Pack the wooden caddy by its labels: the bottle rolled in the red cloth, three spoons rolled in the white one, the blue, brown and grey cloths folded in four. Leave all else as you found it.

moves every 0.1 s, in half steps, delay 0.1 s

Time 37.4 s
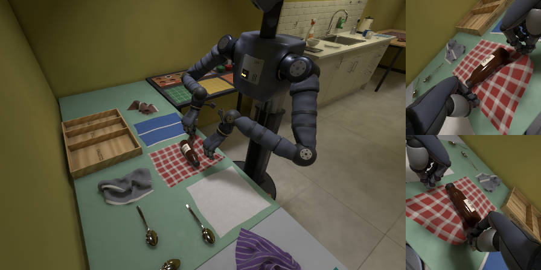C538 R490663471512599508434514426000t514541625i522550625m506551626r487547622l473549610e479622563 L514663430512599507595486529000t513450622i521450626m504451624r488449622l472447609e600628393

Lt505477486i498518491m501507496
Lt505475485m500508496
Lt506473483i496519490m500509495
Lt506472483
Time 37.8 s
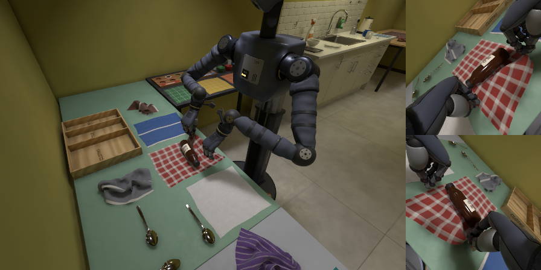C538 R490663471512599508434514426000t514541625i522550625m506551626r487547622l473549610e479621563 L514663430513599507594486530000t513449621i521451625m503451624r488449622l472447609e599628393

Lt506476485i498517491m501508496
Lt506477486i497516492
Lt506478487
Lt506480489i498515493m502507497
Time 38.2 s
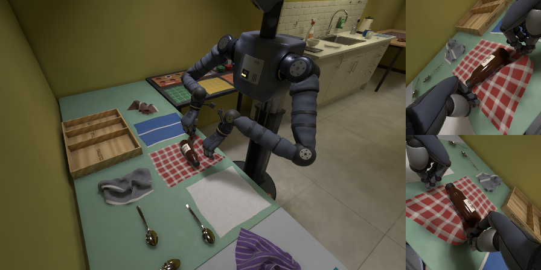C538 R490663471512599508434514426000t514541625i522550625m506551626r487547622l473549610e479621563 L514663430513599507594486530000t513448621i522451625m502451624r488449622l472447609e599628393

Lt505481489i498514493m502506497
Lt505482490
hold
Lt507477486i500517492m502508496
Lt508475485i500517491m503509495
Lm503509496
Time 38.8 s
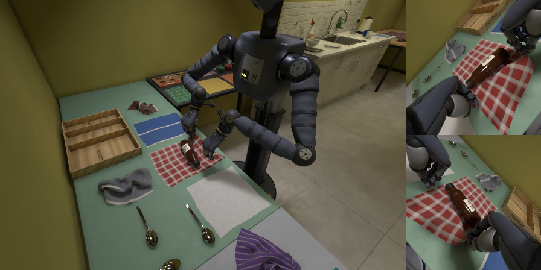C538 R490663471512599508434514426000t514541625i522550625m506551626r487547622l473549610e479621563 L514663430513599507594486530000t513448621i521452625m503450624r488449622l472447609e599628393

Lt507474483i498518490m502510495
Lt506473483r500499500
L503504506498500504500t504487492i498507496m500500498r499492501l499492502
L509508514496500507500t501518503i500485502m499482502r499479501l498480502
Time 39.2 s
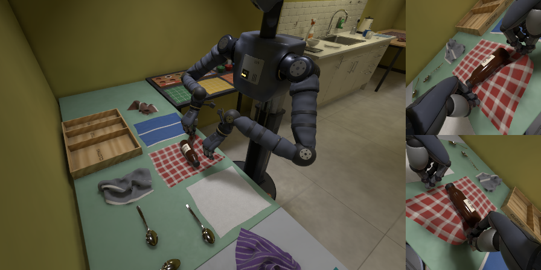C538 R490663471512599508434514426000t514541625i522550625m506551626r487547622l473549610e479621563 L514663431512599506595487530000t514448620i522451624m504449624r487447622l472445610e600628393

L517512520494500511500t501537505i501471502m500469503r500469500l500471500
L519514524494500512500t502537506i500467502m500474502r501477499
L517518523494500512500t501530502i499477499m500485499l502487498
L512520520494500512500m500493498r500496499l501494499
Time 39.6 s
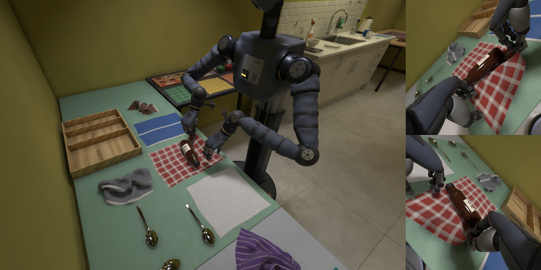C538 R490663471512599508434514426000t514541625i522550625m506551626r487547622l473549610e479621563 L517667435503600502595497530048t515483625i522419626m504421626r488418622l472417610e606631396

L510524516i499498499e516506508
L507526513m500497500
L504526509
L503524506
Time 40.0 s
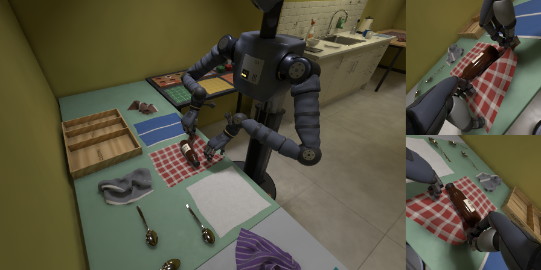C538 R490663471512599508434514426000t514541625i522550625m506551626r487547622l473549610e479621563 L519672438500600500595500530058t515490624i521417625m504417625r487416622l472414609e608632398

L502520505
L501514503
hold
L500502500
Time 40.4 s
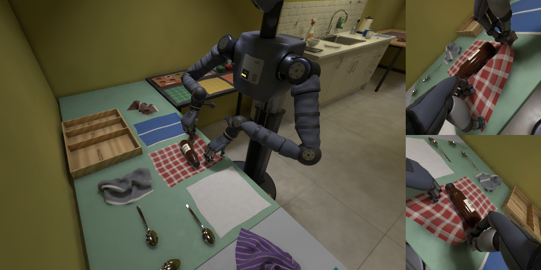C538 R490663471512599508434514426000t514541625i522550625m506551626r487547622l473549610e479621563 L519675439500600500595500530058t515490624i521417625m504416625r487416622l472414609e609633399

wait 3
L499502502
hold
L500504500
hold
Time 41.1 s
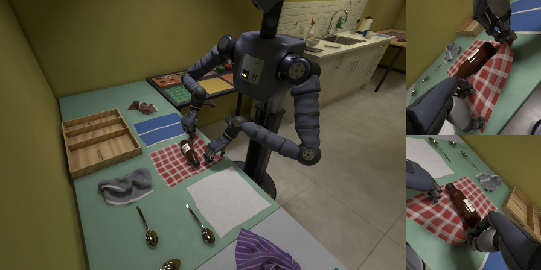C538 R490663471512599508434514426000t514541625i522550625m506551626r487547622l473549610e479621563 L519676439500600500595500530058t515490624i521417625m504416625r487416622l472414609e609633399

hold
L500504500
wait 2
Lt500499500
hold
L503504499
hold
Lt500495500i500505500m500504500r500504500l500504500
L500506500m500505500r500505500
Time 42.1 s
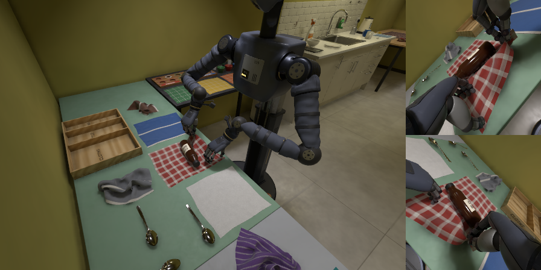C538 R490663471512599508434514426000t514541625i522550625m506551626r487547622l473549610e479621563 L519676439500600500595500530058t515490624i521417625m504416625r487416622l472414609e609633399

Lt500495500i500505500r500505500l500504500
Lt500495500i500505500m500505500r500505500l500504500
Li500505500r500505500l500504500
Lt500496500i500505500m500504500r500505500l500504500
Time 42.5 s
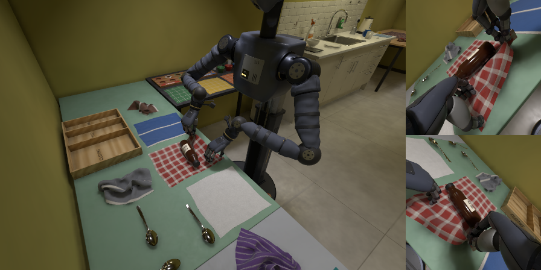C538 R490663471512599508434514426000t514541625i522550625m506551626r487547622l473549610e479621563 L519676439500600500595500530047t515486624i521424625m504423625r487424622l472421609e609633399

Lt500495500i500505500m500504500r500505500l500504500
Li500505500m500504500r500505500l500504500
Lt501495500i500505500m500504500r500505500l500504500
Lt501495500i500505500m500504500r500505500l500504500
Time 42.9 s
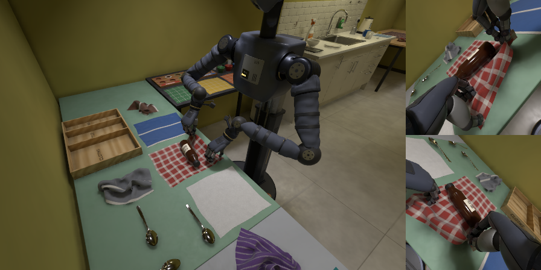C538 R490663471512599508434514426000t514541625i522550625m506551626r487547622l473549610e479621563 L519676439500600500595500530039t514482624i521429625m504428625r487430622l472426609e609633399

Lt501495500i500505500m500504500r500505500l500505500
Lt500495500i500505500m500504500r500505500l500505500
Lt500495500i500505500m500504500r500505500l500505500
Lt500495500i500505500m500504500r500505500l500505500
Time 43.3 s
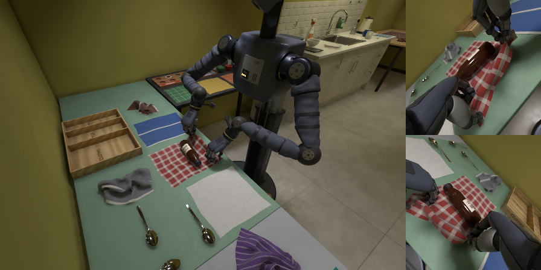C538 R490663471512599508434514426000t514541625i522550625m506551626r487547622l473549610e479621563 L519676439500600500595500530031t515478624i521433626m504432625r487436622l472431609e609633399

Lt500495500i500506500m500504500r500505500l500506500
Lt500494500i500506500m500504500r500505500l500506500
Lt500494500i500506500m500504500r500505500l501506500
Lt500494500i500507500m500504501r500505500l501506500
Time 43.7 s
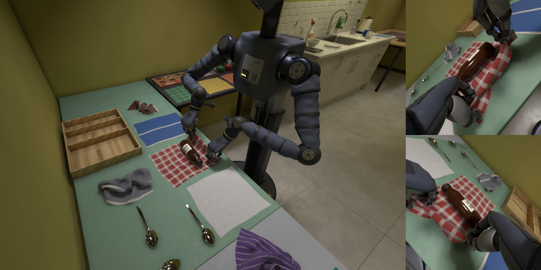C538 R490663471512599508434514426000t514541625i522550625m506551626r487547622l473549610e479621563 L519676439499600500595500530018t515472625i521440626m504438625r487443622l472439610e609633399

Lt500494500i500507500m500504501r500506500l500506500
Lt500494500i500508499m500505500r500506500l500506500
Lt500494500i500508499m500506500r500506500l500506500
Lt500494500i500507499m500506500r500505500l500506500
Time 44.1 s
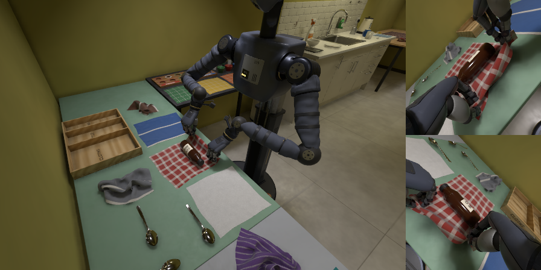C538 R490663471512599508434514426000t514541625i522550625m506551626r487547622l473549610e479621563 L519676439499600500595501530007t515466625i521447626m504443626r487449622l472446610e609633399

L503506499t500494500i500506499m500506500
Lt500493499m500506499
Lt500497499m500506499
Lt501488496i499506497m500502498
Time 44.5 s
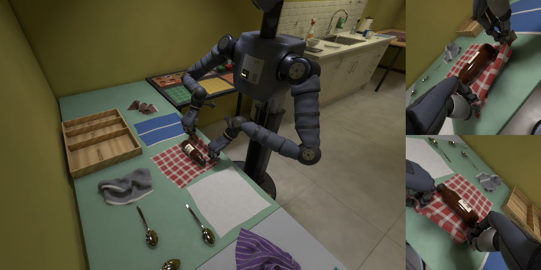C538 R490663471512599508434514426000t514541625i522550625m506551626r487547622l473549610e479621563 L519676439500600501595500530000t514463625i522449626m504450626r487453622l472451610e609633399

L501506498t503473489i498515494m501505497
Lt505460480i497522490m501508495
Lt506459477i495523488m501510494
Li493522489
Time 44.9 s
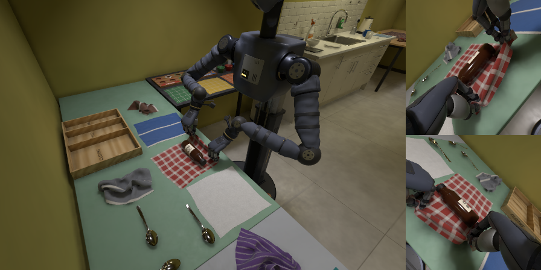C538 R490663471512599508434514426000t514541625i522550625m506551626r487547622l473549610e479622563 L519676439500600501595500530000t514459624i524450626m504450625r487453622l472451610e609633399

Lt507461477i495524487m501512494
Li496525487
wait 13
R500498500500498500500 L502496496
R498496499502496501500 L502488496499500497500
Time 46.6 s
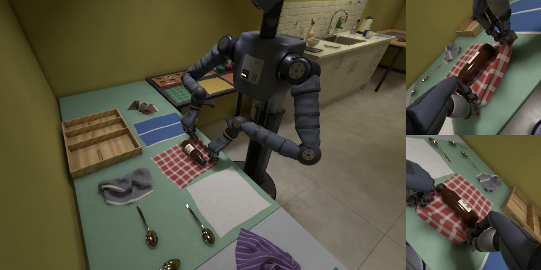C538 R490663471512599508434514426000t514541625i522550625m506551626r487547622l473549610e479621564 L519676439500600500595500530000t513458624i522448626m505448626r487453622l472451610e609633399

R496494500503494499500 L500476496502502496500
R494492499504494497500 L501468494505502494500t507462478
R491492495505494496500 L498466490506502492500
R487492491505492494500 L498468487507502490500
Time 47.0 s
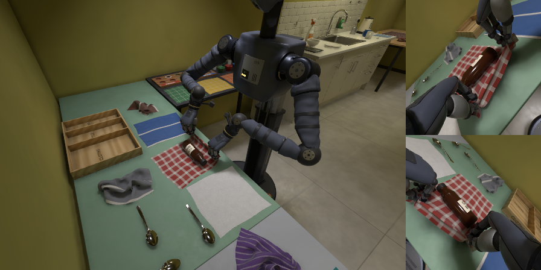C538 R488661470514598512439518423000t514541625i522550625m506551626r487547622l473549610e478620562 L519668437505600504596494528000t513458624i522448626m505448626r487453622l472451610e607631397

R478490486506492492500 L491470482509500487500
R472490481508492489500e477482475 L486472479513500484500
R467492476509492487500 L483478477513500484500
R466496475509492487500 L482484475513500484500
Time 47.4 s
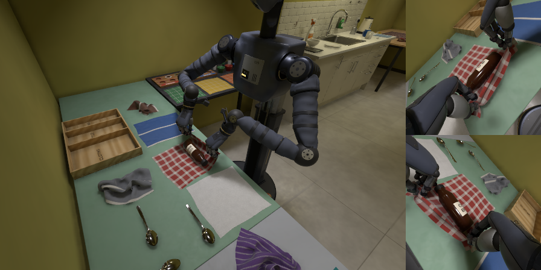C538 R484660466521596518444526421000t514542625i522550626m506551626r487547622l473549610e473617557 L517663434514598512595483527000t514457624i522447626m505448626r487453622l472451610e601628393

R468498479507496490500 L482492475512500486500
R470498480508498493500 L481498476511500488500
R470500480508500493500 L481500476508500489500
R468502479506500492500 L481500476508500489500
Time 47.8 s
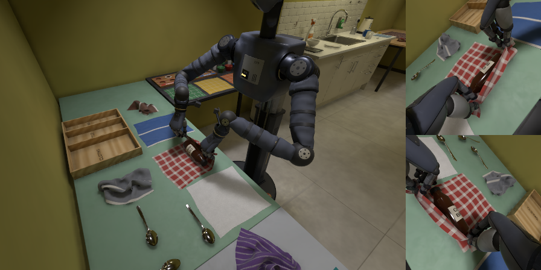C538 R477659461528593524449536422000t514542625i522550626m506551626r487547622l473549610e471616549 L512662429525595521592470525000t514456623i522446627m505447626r487453622l472451610e595626392

R468502479506500492500 L481500476510500489500
R468504479508500493500 L479500475510500489500
R469504477508498493500 L478502477508500489500
R471506478506498492500 L476502476507500490500i496529486
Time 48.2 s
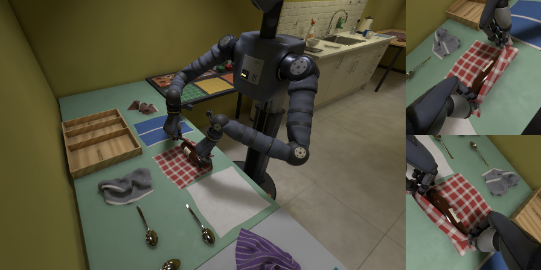C538 R472660456533590529452542423000t514542625i522550626m506552626r487547622l473549610e470614542 L508662425531591527590462523000t515456623i522445627m505447627r487453622l472451610e589625391

R472508481505500494500 L478502477507500490500
R476508485506500497500 L483502480506500492500
R480506490505500498500 L488502485503500495500
R486504493504500497500 L492502489502500496500
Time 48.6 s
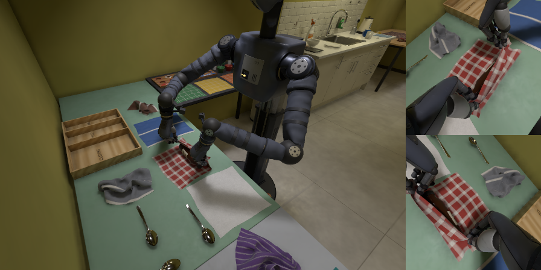C538 R467661452537587532454547425000t514542625i522550626m506552626r487547622l473549610e470613535 L504661422537587532587456521000t514456623i522445627m505447627r487453622l472451610e584623391

L497502494502500496500
hold
L501502498
hold
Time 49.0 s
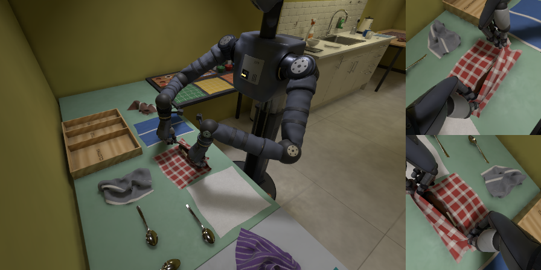C538 R466661452537587533454548425000t514542625i522550626m506552626r487547622l473549610e470613534 L503661421538586533587454520000t514456623i522445627m505447627r487453622l472451610e583623391

hold
R496502500 L497502494
R492502498500502500500 L489500490499502502500
R490502497 L481500485499504502500
R490502497500502500500 L477502483500504500500
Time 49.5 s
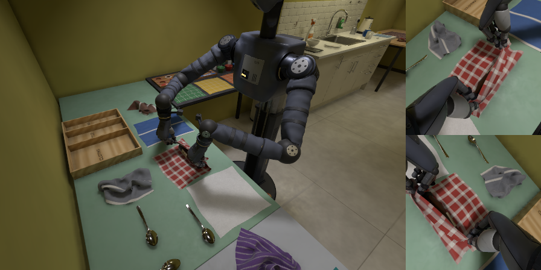C538 R466661451538587532454548425000t514542625i522550626m506552626r487547622l473549610e470613533 L501661420538587532587455519000t514456623i522445627m505447627r487453622l472451610e581622391

R488504496500504500500 L475502483498504499500
R490504497500504500500 L477500483499506502500
R493504496 L478500486499506502500
R493504496500502500500 L480502487500504500500
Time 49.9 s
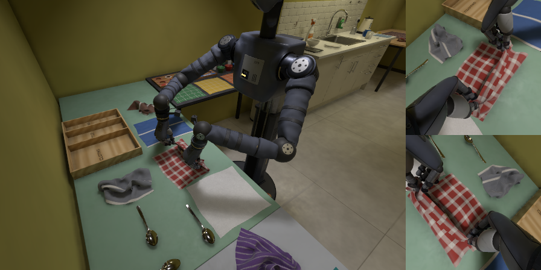C538 R464662450539587531452548426000t514542625i522550626m506552626r487547622l473549610e470613532 L496661416539587531588455516000t514456623i522445627m505447627r487453622l472451610e576621392

R496508495 L482506486
R496512495 L484512487
R496518498 L484518487
R498520499 L485522490
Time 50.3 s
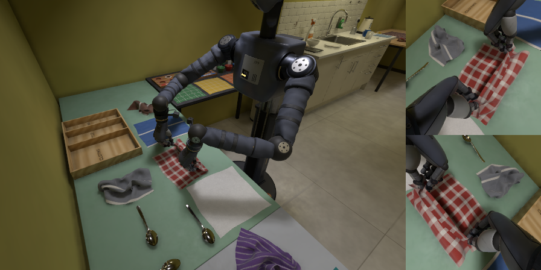C538 R462664449539587531452548427000t514542625i522550626m506552626r487547622l473549610e470614531 L492663414540587531588455514000t514456623i522445627m505447627r487453622l472451610e573620393

R498520499 L487524491
R498520499 L491524491
R498516499 L494518495
R500512500 L497514496
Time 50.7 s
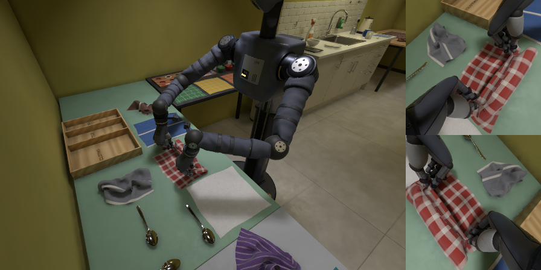C538 R462668449539587531452548427000t514542625i522550626m506552626r487547622l473549610e471615531 L489668412540587531588455515000t514456623i522445627m505447627r487453622l472451610e571621394

hold
hold
hold
hold
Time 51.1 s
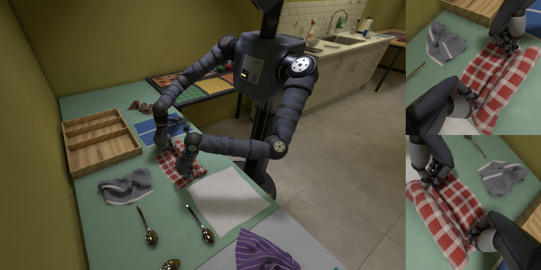C538 R462669449539587531452548427000t514542625i522550626m506552626r487547622l473549610e471615530 L489669411539587530588455515000t514456623i522445627m505447627r487453622l472451610e571621394

R500500500
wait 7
R496498498t507541476 L496500498
R493498496t505532483i498483492m499491495r500504501l498504500 L494498495t505473485i497522490m500508494r500496500l499496500
R492498494t502507495i499501499m498506499r499515501l498512501 L492496494t502496496i499503497m499495498r500489501l498487501
R492498494t501485499i500517500m498514499r500521500l498521501 L492498494t501518501i499492498m499489498r499480501l499479501
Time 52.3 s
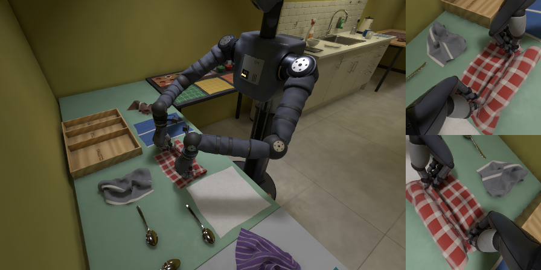C538 R461669448539587531452548427000t513542624i520553626m505555626r487556622l471557610e471615529 L487669410539587530588455515000t514456622i522445626m504444625r487446622l471442610e570620395

R492498494t502479500i501519500m499520500r500515500l500517500 L494498495t501523501i499483499m500484499r500479501l501481500
R494496495t502477501i500519499m499515500r501509499l501509499 L494496495t501525502i499481499m500485501r501487499l502489499
Rt500489501i500508500m500507500r501506499l502506499 Lt500510501i500489500m500491501r501494499l502495499
Rt500498500i500502500 Lt500502500i500498500m500497500
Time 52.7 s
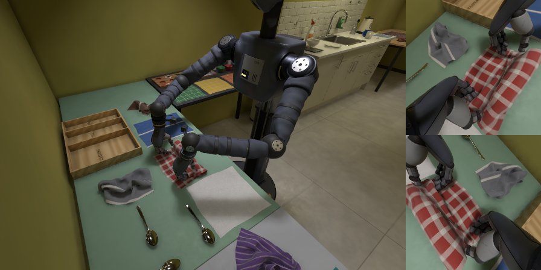C538 R459669447539587531452548427036t515521624i521572625m504572625r487569621l472571610e471614528 L486669409539587530588455515037t515480624i521427625m504429625r488429622l472427610e569619395

L499500502t500498500
hold
L500500500
hold
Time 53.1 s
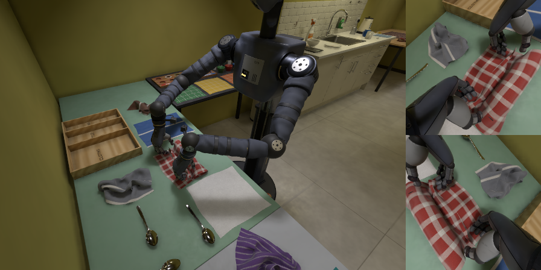C538 R459669447539587531452548427035t515522624i521572625m504572626r488572621l473573609e471614528 L486669409539587530588455515035t515478624i521428625m504428625r488429622l473427610e569620395

hold
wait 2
R487498491 L489498492
R475494483 L475494483
R469484477496502503500 L469484477498500504500
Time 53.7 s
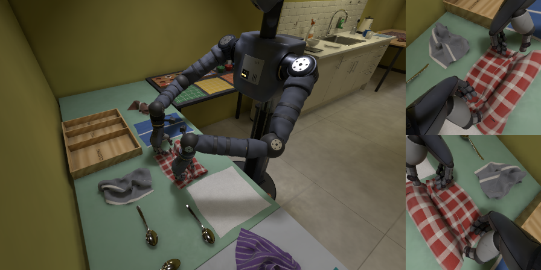C538 R456668444539587531452548427035t515522624i521572625m504572626r488572621l473574609e471613525 L483668407539587530588455515035t515478624i521429625m504428625r488429622l473427610e566618395

R471476478495502506500 L472474476495500506500e484476492
R476456485491502513500 L483458477490500511500
R487442491486504518500 L494444481487500516500
R496440498485506519500e483486532 L504440484485500519500
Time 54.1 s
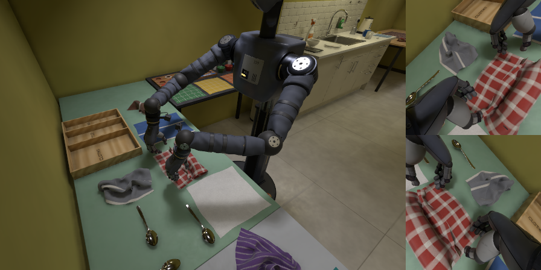C538 R451658441530593522445536425035t515522624i521572625m504572626r488572621l473574609e469610526 L479658402530592523592465518035t515478624i521428625m504428625r488428622l473426610e566614392

R502444501487506520500 L510442485486500518500
R507450504487506520500 L521450486487500516500
R514456507485506519500 L530456486487502516500
R525460513485506519500 L539460486490502515500
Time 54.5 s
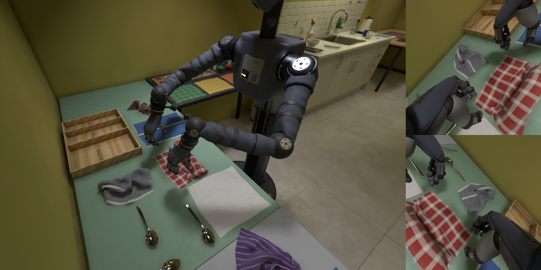C538 R452648441518598513438521424035t515522624i521572625m504572626r488572621l473574609e467608534 L483648399520597514595478520035t515478624i521428625m504428625r488428622l473426610e575613386

R531460514485506519500 L545460487490500515500
R535466516488504519500 L548468489491500513500
R535474516489504517500 L548474491493500510500
R528484512492504511500 L539482495494500508500
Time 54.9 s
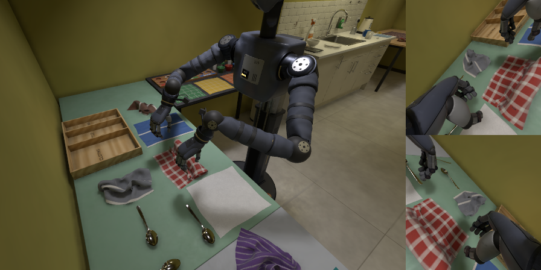C538 R459641444503600502433503426035t515522624i521572625m504572626r488572621l473574609e467610541 L493641396509599507597489521035t515478624i521429625m504428625r488428622l473426610e588613382

R520490508495502506500 L526488498495500506500
R511494506498500504500 L514496498
hold
hold
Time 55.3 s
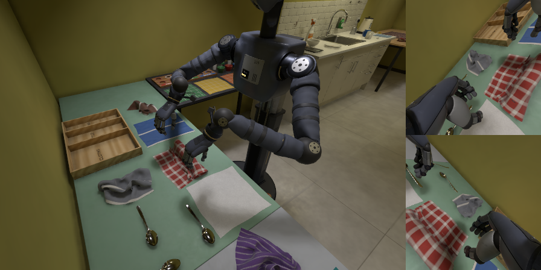C538 R461639446500600499433499426035t515522624i521572625m504572626r488572621l473574609e468611542 L496639395506600505597493522035t515478624i521429625m504428625r488428622l473426610e592612381

hold
hold
Rt515505500i501510501m500504501r500501501
Rt540526492i502533496m500526503r499511502l499504500
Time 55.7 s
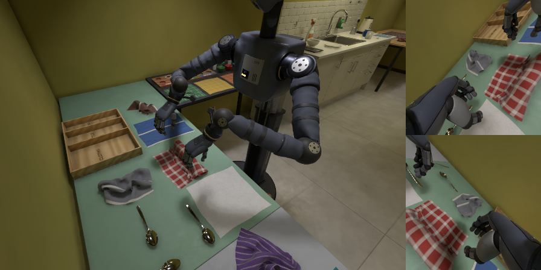C538 R461639446500600499433500426035t518523625i521574626m504573626r488572621l473574609e468611542 L496640395507600505597493521035t515478624i521429625m504428625r488428622l473426610e592612381

Rt550546477i504553486m500551498r498533500l495515498
Rt535560461i504556474m500563484r496560485l491531491
Rt500560457i503534480m500547480r496554479l490538482
Rt489539470i501514489m500524484r498531483l493531480
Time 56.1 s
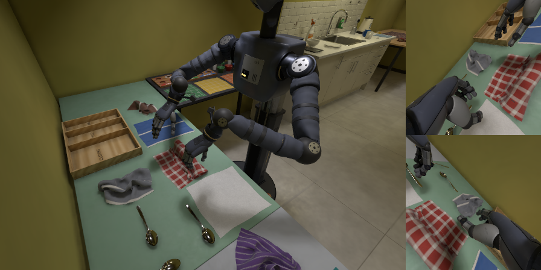C538 R461639446500600499433500426037t571586587i526636605m504639615r484630611l464604601e468610542 L496640395507600505597492521035t515478624i521428625m504428625r488428622l473426610e592612381

Rt487517487i501507492m501513489r499511491
Rt493504498m501508492r499507493l499508492
R503502499t496501500m500506494l499503496
R517510502496504503500r500504496
